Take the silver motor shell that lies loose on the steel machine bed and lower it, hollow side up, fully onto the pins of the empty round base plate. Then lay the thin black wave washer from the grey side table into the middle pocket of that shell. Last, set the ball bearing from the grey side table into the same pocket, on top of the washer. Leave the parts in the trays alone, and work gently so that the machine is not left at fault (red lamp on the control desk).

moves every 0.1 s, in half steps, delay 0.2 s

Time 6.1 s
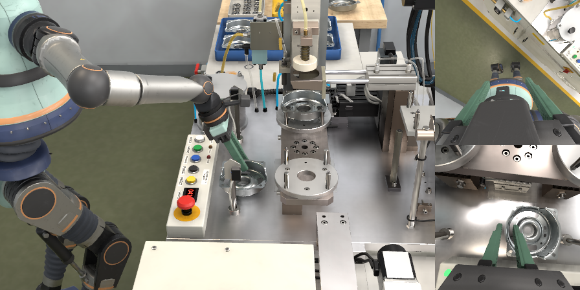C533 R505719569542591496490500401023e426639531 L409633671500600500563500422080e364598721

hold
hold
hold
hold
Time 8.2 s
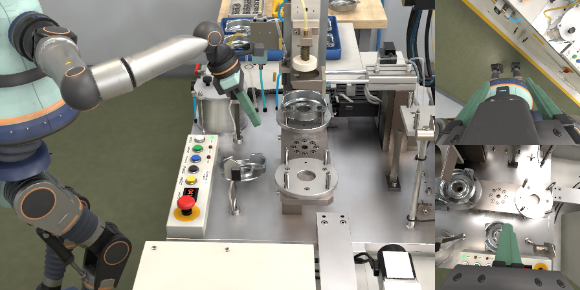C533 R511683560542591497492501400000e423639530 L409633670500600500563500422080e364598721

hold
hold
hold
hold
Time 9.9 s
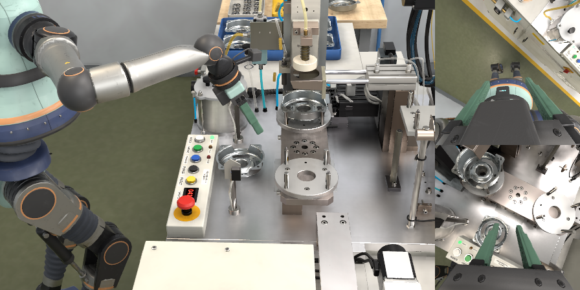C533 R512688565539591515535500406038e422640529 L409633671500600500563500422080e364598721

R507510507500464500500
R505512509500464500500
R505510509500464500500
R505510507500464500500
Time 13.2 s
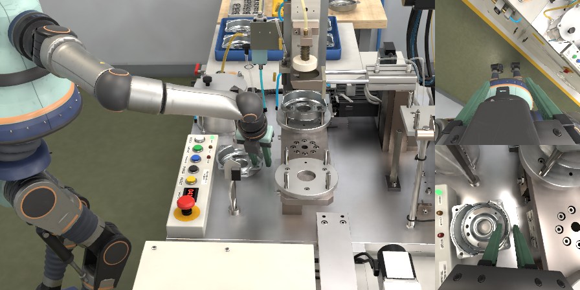C533 R515718572513591540595500468024e438646538 L409633671500600500563500422080e364598721

R500498500500500500476
hold
hold
hold
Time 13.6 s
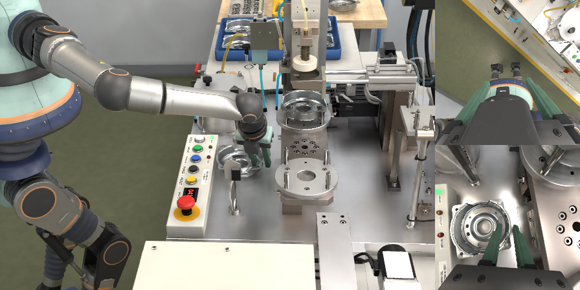C533 R515719572513591540595500468014e438646538 L409633671500600500563500422080e364598721

hold
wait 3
R500496500
R500490500
R500478500
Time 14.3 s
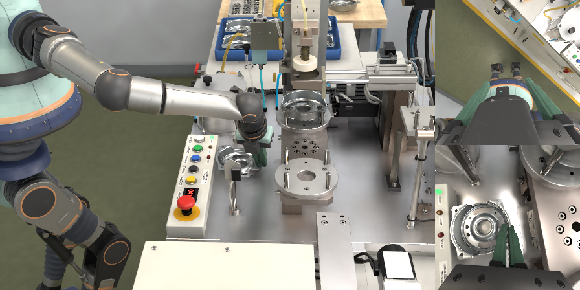C533 R515719572513591540595500468003e438646538 L409633671500600500563500422080e364598721

R502464500500504500500
R502444502502508500500e488502490
R502432502502514500500
R502424498500520500500
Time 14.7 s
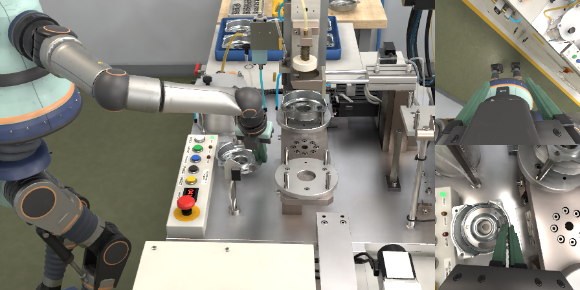C533 R515713571514591539594500466003e436645537 L409633671500600500563500422080e364598721

R503420496500526500500
R501428492502530500500
R502442488502532500500
R501458480502534500500
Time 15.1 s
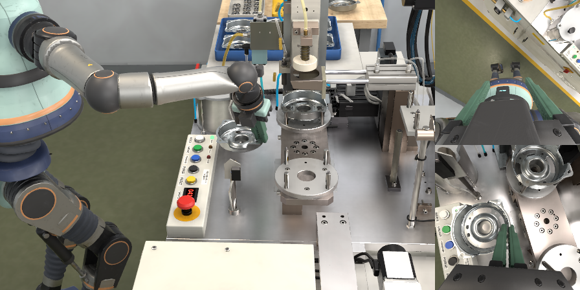C533 R516696571521591536587499451003e432644534 L409633671500600500563500422080e364599721

R500470476502534500500
R499482471500534500500
R499486469500536500500e478500488
R497488467500536500500
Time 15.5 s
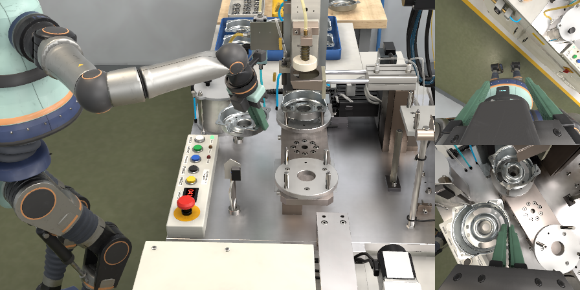C533 R516688566530590531572500430003e428642532 L409633671500600500563500422080e364599721

R495488467500536500500
R495490467500534500500
R497488467502536500500
R497488467502536500500
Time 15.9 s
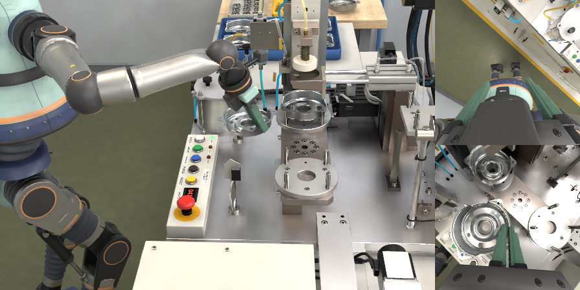C533 R515686559537591521550500413003e423642530 L409634670500600500563500422080e364598721

R497488467500536500500
R495488467500536500500
R495488467500536500500
R495488467500534500500
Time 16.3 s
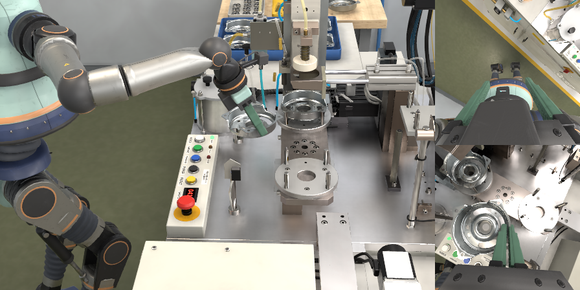C533 R515684551541591510524500403003e421640529 L409633671500600500563500422080e364598721

R495488467500536500500
R495488467500536500500
R495488467500534498500e498500500
R495488467502534498500e500502500
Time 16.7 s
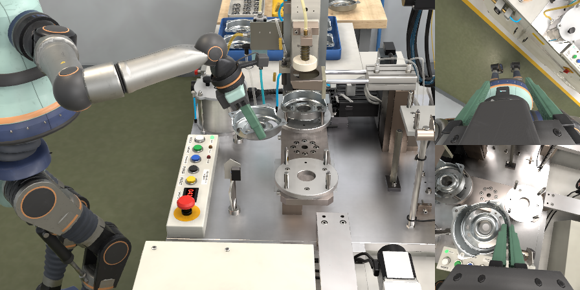C533 R514682544542591499497500400003e420638528 L409633671500600500563500422080e364598721

R495490469502534500500
R496490477500528500500
R495494481500522500500
R496494485500514500500
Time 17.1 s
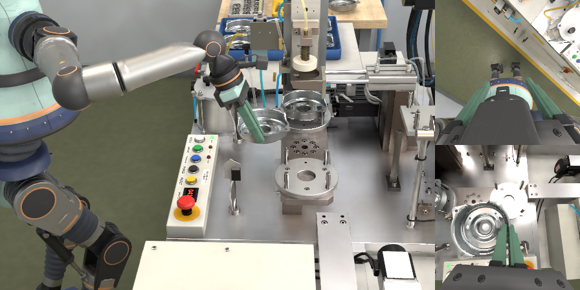C533 R513679537540591489472500404003e420638529 L409633670500600500563500422080e364598721

R497496491500508500500
R500498498500504500500
R500498500
hold
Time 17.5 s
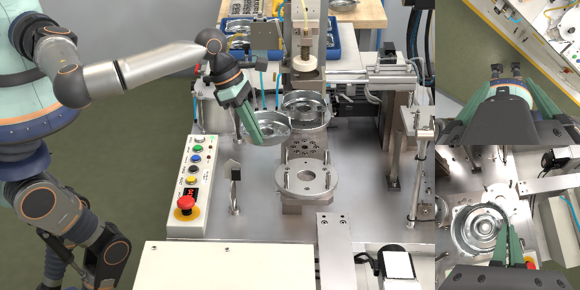C533 R512679534539591484463500407003e420637529 L409633670500600500563500422080e364598721

hold
R507500495
R516500489
R532500477500502498500
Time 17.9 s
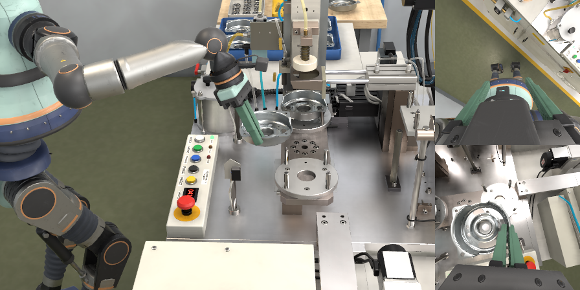C533 R513679534539591484463500407003e421638529 L409633671500600500563500422080e364598721

R546500467
R558502459
R564504456
R558510459
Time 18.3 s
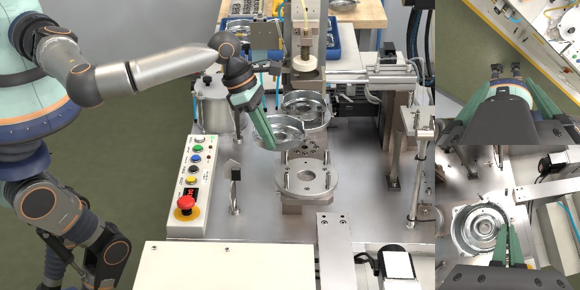C533 R522679527539591484462500408003e429640533 L409633671500600500563500422080e364598721

R544518467
R528522478
R516524489
R507520495
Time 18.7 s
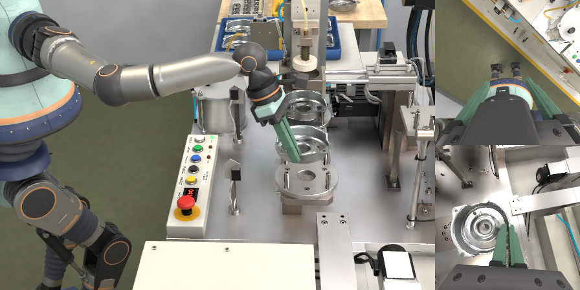C533 R532683520539591485462501408003e439644539 L409633671500600500563500422080e364598721

R502514498
R500506500500502500500
hold
hold
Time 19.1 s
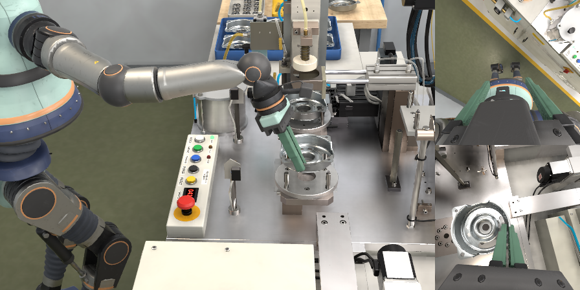C533 R533687519539591484461500408003e440644540 L409633671500600500563500422080e364598721

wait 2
R499500504
R499504506
R499506504
R500508500
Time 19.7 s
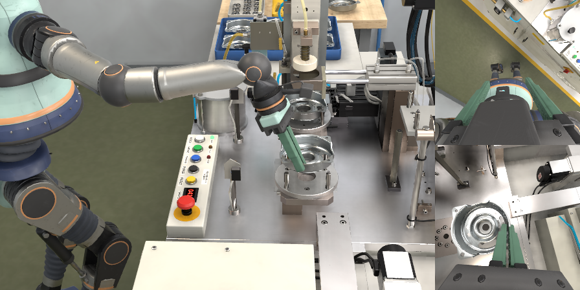C533 R533687520539591484461500408003e440644540 L409633671500600500563500422080e364598721

R500508500
R500508500
R500508500
R500508500
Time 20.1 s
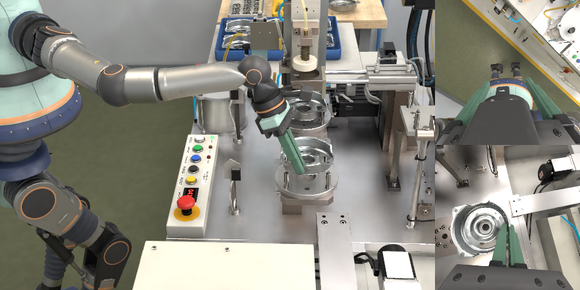C533 R533689520539591484461500408003e440644539 L409633671500600500563500422080e364598721

R500508500
R500508500
R498510500
R498510502
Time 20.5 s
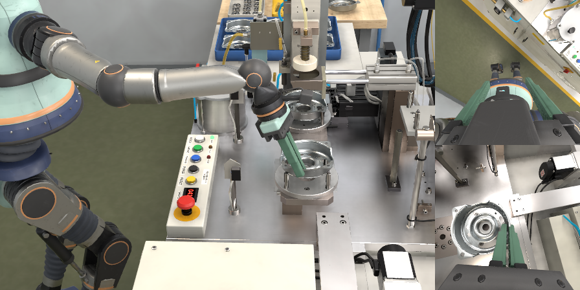C533 R533691520539591484461500408003e439644539 L409633671500600500563500422080e364598721

R500508502
R500506500
R500506500
R500504500
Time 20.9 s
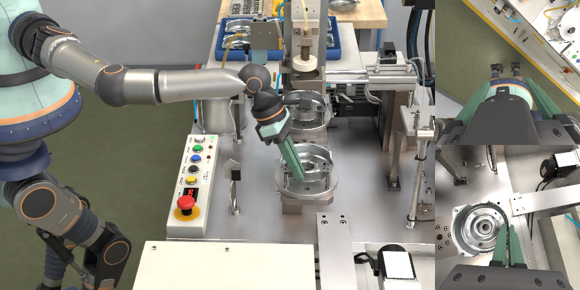C533 R533694520539591484461500408003e439644539 L409633671500600500563500422080e364598721

R500504502
R500504502
R500506500
R500498500
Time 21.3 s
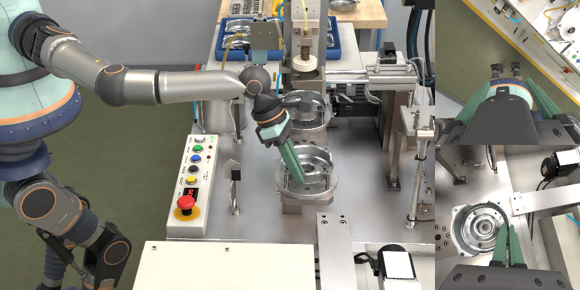C533 R533695520539591484461501408003e439644539 L409633671500600500563500422080e364598721

hold
hold
hold
hold
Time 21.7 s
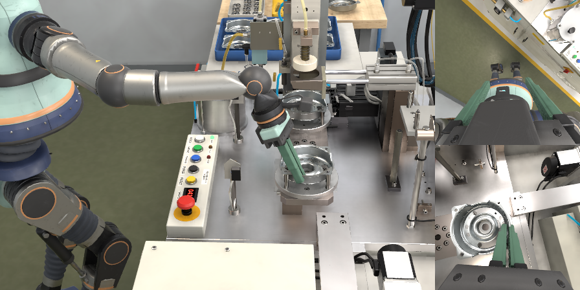C533 R533695520539591484461500408003e439644539 L409633671500600500563500422080e364598721

hold
R500500500500500500518
hold
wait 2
R500496500
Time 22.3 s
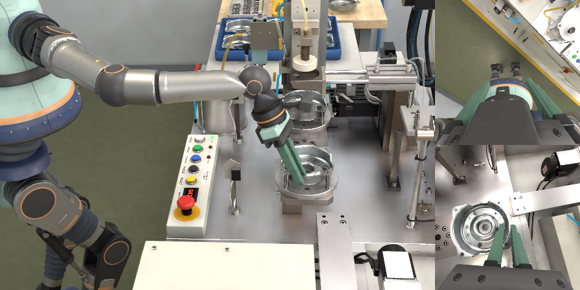C533 R533695520539591484461500408021e439644539 L409633671500600500563500422080e364598721

R500490500
R499482504500498500500
R497476508
R491470517500498500500
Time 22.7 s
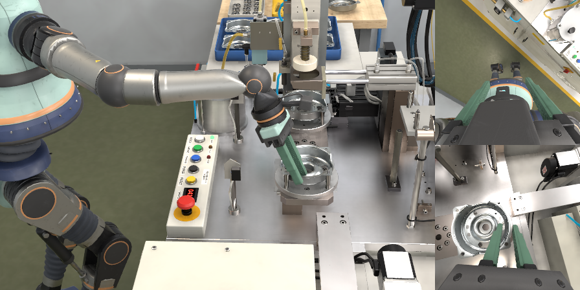C533 R533693520539591484461500408021e439644539 L409633671500600500563500422080e364598721

R483464528500496498500
R475462542500492498500
R466464559500488500500
R457470574500486500522
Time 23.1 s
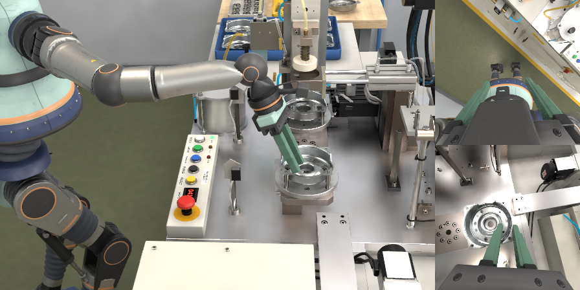C533 R531686525540590485464500407021e434641536 L409633671500600500563500422080e364598721

R452476583500486500500
R446480590500484500500e461488481
R445480596502482498500e464494484
R443482598502482498500
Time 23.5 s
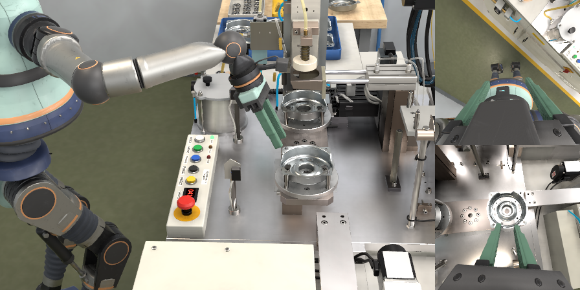C533 R522680539542590488472500404033e428637532 L409633671500600500563500422080e364598721

R443482598502482500500
R445480596502482500500
R445482596502484500500
R447484599502484500500e512506504
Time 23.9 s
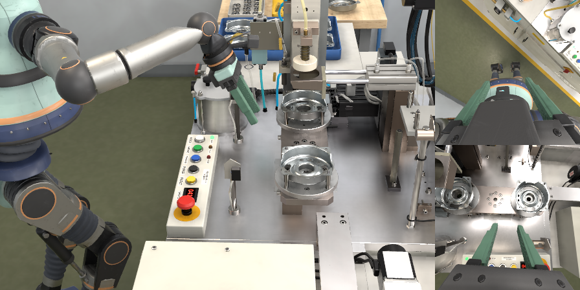C533 R508675562545589494487500401043e421635529 L409633671500600500563500422080e364598721

R451488601502482500500e521514506
R454490604500480500500
R458494604500480500500
R464500607502482500500
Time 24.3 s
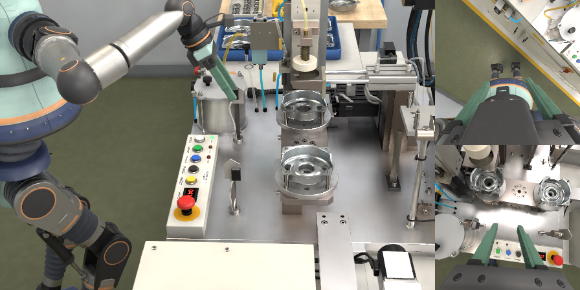C533 R497672583546589500499500400043e425637531 L409633671500600500563500422080e364598721

R468504608502482498500
R471508611502480498500
R472508609500482500500
R471508611500482500500
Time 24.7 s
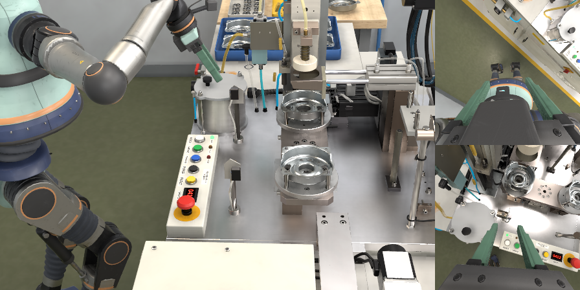C533 R489671606547588506514500401043e440643540 L409633671500600500563500422080e364598721

R473508611502480498500e574540590
R473510611502480498500e563530594
R474510609500482498500e555520594
R478512606500482498500e543510592
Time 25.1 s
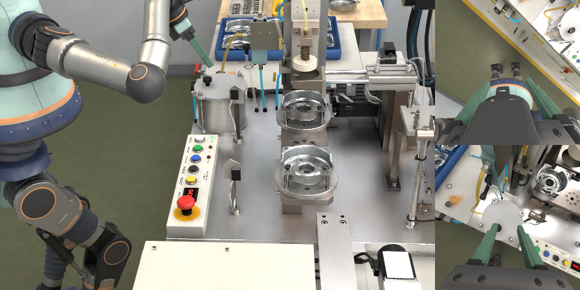C533 R483673630547587513528500404043e457652560 L409633671500600500563500422080e364598721

R487516603502482498500e531506580
R499524601502482498500e523498569
R512532597502482498500e516502562
R525536591502482498500
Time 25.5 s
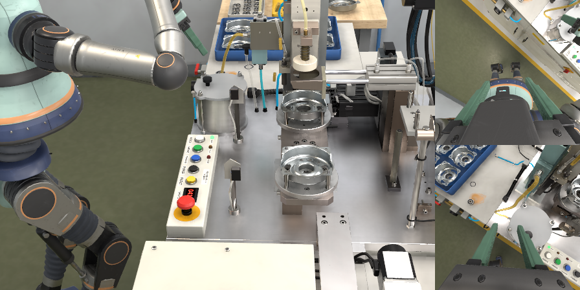C533 R479676653546587520540500408043e465653578 L409633671500600500563500422080e364598721

R538544588502484498500
R547550585502484498500
R553552582502484498500
R555554580502484498500
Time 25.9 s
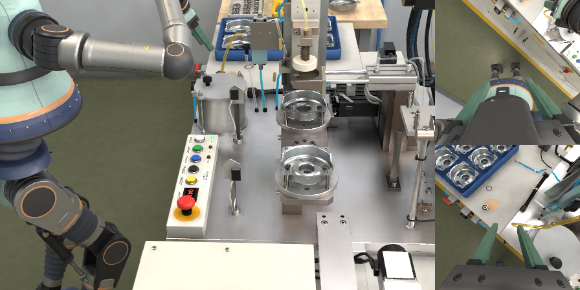C533 R485684673544586526551500414043e466657591 L409633671500600500563500422080e364598721

R555556580503484496500
R555556580503484496500
R556554578502486498500
R555554572502488498500
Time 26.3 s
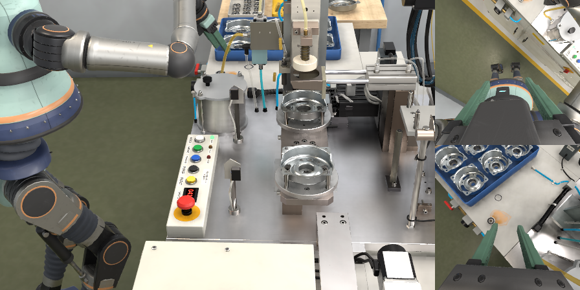C533 R496696691541586531561500421043e465661604 L409633671500600500563500422080e364598721

R552556566503488496500
R547556557503490496500
R541550545502494498500
R533544534
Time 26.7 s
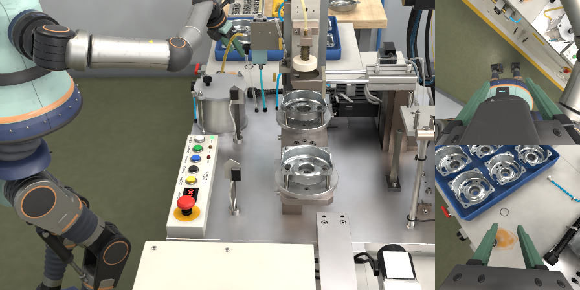C533 R507707707538585536568500427043e462664619 L409633671500600500563500422080e364598721

R525536522
R520528514
R513518508500498498500
R507510505
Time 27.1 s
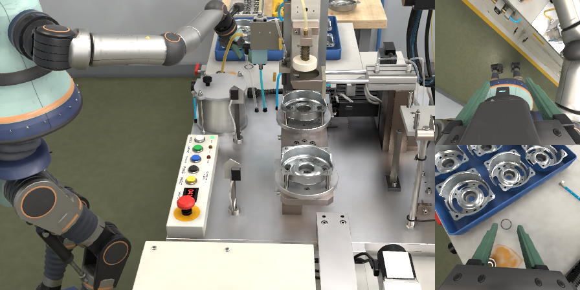C533 R513716714538585537570500428043e457665629 L409633671500600500563500422080e364598721

R504504501500500500500
hold
hold
hold
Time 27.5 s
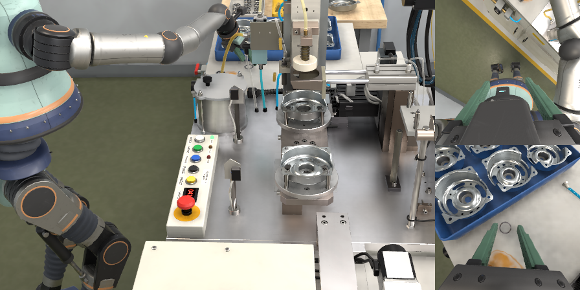C533 R514718715538585537570500429043e457665630 L409633671500600500563500422080e364598721

R500502502
R501506504502500498500
R501508506
R501508506503500496500
R501508506
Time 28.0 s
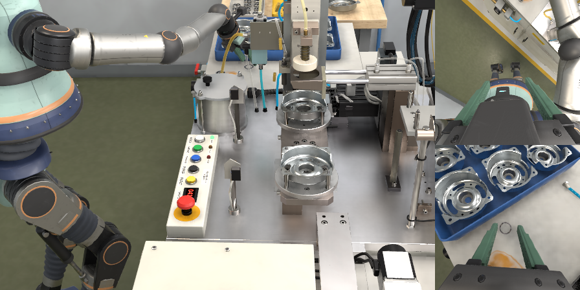C533 R515719716538584538570500429043e456666631 L409633671500600500563500422080e364598721

R503508505502500498500
R501508506
R500510502
R500508500
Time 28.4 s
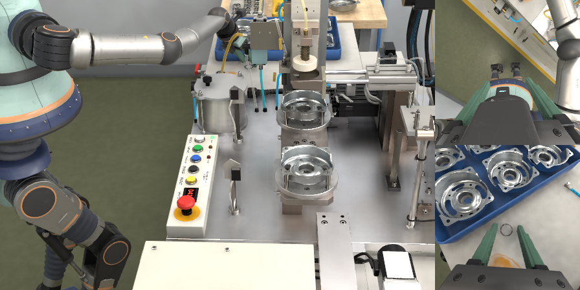C533 R515720717540583539570500429043e455667632 L409633671500600500563500422080e364598721

R500506500
R500506500
R500506500
hold
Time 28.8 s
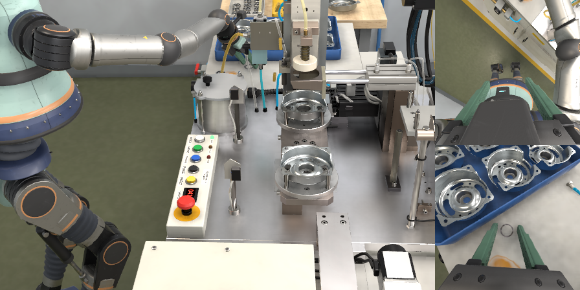C533 R515722718540583539570500429043e455667632 L409633671500600500563500422080e364598721

R500508500
R500500500
hold
hold
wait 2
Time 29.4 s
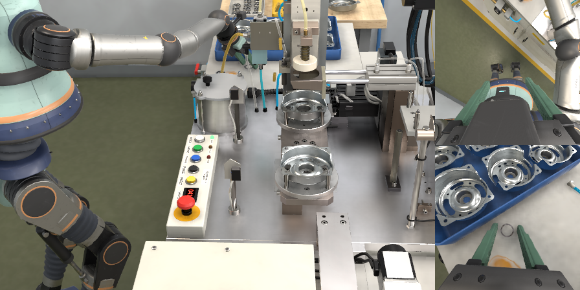C533 R515722717540583539570500429043e455667632 L409633671500600500563500422080e364598721

hold
R500500500500500500479
hold
hold
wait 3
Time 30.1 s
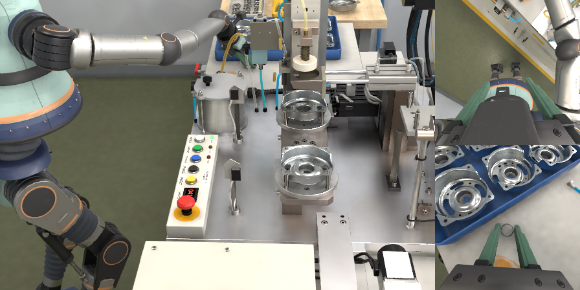C533 R515722717540583539570500429028e455667632 L409633671500600500563500422080e364598721

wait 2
R500496500
R498490498
R495478495
R490468488
R481456479
